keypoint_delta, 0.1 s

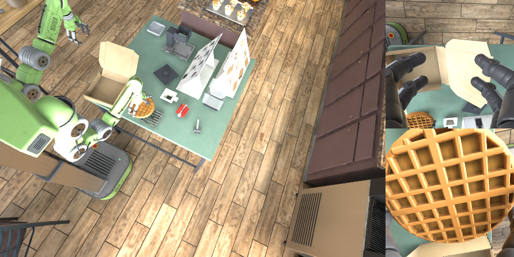R -221 1214 639, -1 100 0, -57 0 -82, 126, tips 19 -89 136, 18 90 136, -18 89 137, -18 -90 136. L -578 987 972, 4 100 9, 44 -10 89, 65, tips 18 41 146, 18 -40 146, -18 -40 146, -18 40 146. Base. Camera 2064, 10 92 37, 99 -11 0

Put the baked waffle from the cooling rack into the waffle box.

R468499517508499493492499505t499511506i500479510m500483508r500518508 L500500500502499504498500496t500500500i500500500m500500500 B500500500
